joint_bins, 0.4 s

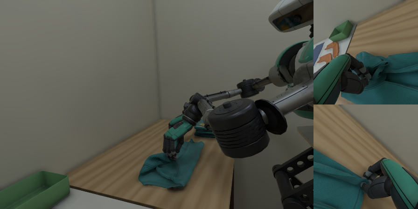R joints 67 46 -75 98 36 -61 59, 585 -162 827, 4 0 -100, 100 2 4, 0, tips 16 44 122, 21 58 125, 4 54 125, -13 51 122, -28 53 109. L joints 69 33 -79 108 31 -102 102, 503 103 857, 0 0 -100, -82 -57 0, 0, tips 13 -48 121, 21 -53 124, 4 -57 125, -12 -52 122, -28 -54 109. Torso joints 246. Base. Camera 269 765 1160, 40 -90 -15, -91 -40 -6

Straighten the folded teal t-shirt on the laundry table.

127 129 128 129 127 129 129 0 128 128 128 128 128 128 128 128 128 128 128 128 128 128 128 122 123 127 123 124 122 141 0 128 128 128 128 128 128 128 128 128 128 128 128 128 129 128 128 128 128 128
